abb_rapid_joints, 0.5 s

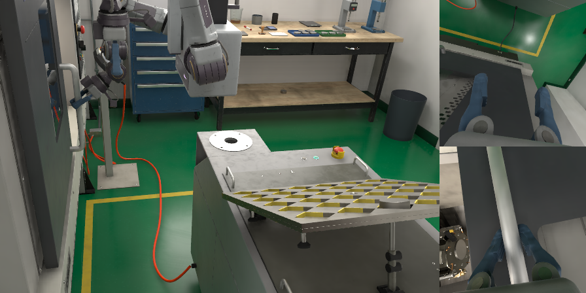R joints 111 14 55 120 51 51 -6, 438 -55 1165, 80 19 -57, -24 97 -2, 13. L joints 168 -8 -55 96 -65 -74 9, 298 366 1434, 0 0 -100, 0 100 0, 72. Torso joints 705. Base. Camera 307 1334 1738, -24 -85 -47, -97 24 6
T_ROB_R: MoveAbsJ [110.6,13.7,54.7,119.5,50.8,51.2,-5.7], vmax, fine, tool0;
T_ROB_R: g_MoveTo 13.0;
T_ROB_L: MoveAbsJ [167.7,-7.6,-55.3,96.0,-64.6,-74.1,9.3], vmax, fine, tool0;
T_ROB_L: g_MoveTo 72.0;
Set_torso [704.8];
Set_base [0.0,0.0,0.0];

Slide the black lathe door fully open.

T_ROB_R: MoveAbsJ [107.4,2.5,60.7,111.5,59.3,48.5,2.0], vmax, fine, tool0;
T_ROB_R: g_MoveTo 0.1;
T_ROB_L: MoveAbsJ [167.7,-7.5,-55.5,96.0,-64.6,-74.2,9.1], vmax, fine, tool0;
Set_base [0.1,0.0,0.0];
